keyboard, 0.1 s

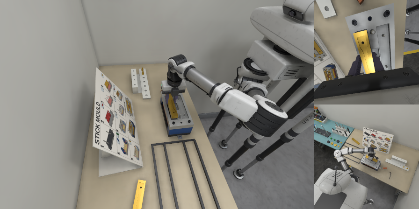R 101 576 553, 0 100 0, 99 0 16, 32. Base. Camera 1564, 4 74 67, 100 -5 0

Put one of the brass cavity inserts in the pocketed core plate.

> d1 f5 x31
